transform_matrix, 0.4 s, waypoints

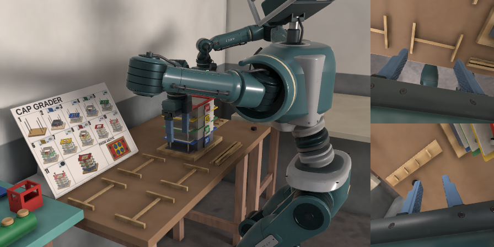R 471 -285 174, 0 0 -100, 38 93 0, 36. L 326 183 162, 0 0 -100, -1 -100 0, 84. Base. Camera -259 1159 584, 47 -82 -32, -87 -49 0
right matrix: -0.927 0.376 -0.002 0.471 0.376 0.927 0.001 -0.285 0.002 0.000 -1.000 0.174; gripper: 0.036
left matrix: 1.000 -0.005 -0.003 0.326 -0.005 -1.000 -0.001 0.183 -0.003 0.001 -1.000 0.162; gripper: 0.084
base: 0.000 0.000 0.000

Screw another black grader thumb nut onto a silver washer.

right matrix: -1.000 0.029 -0.005 0.498 0.029 1.000 -0.001 -0.384 0.005 -0.001 -1.000 0.051
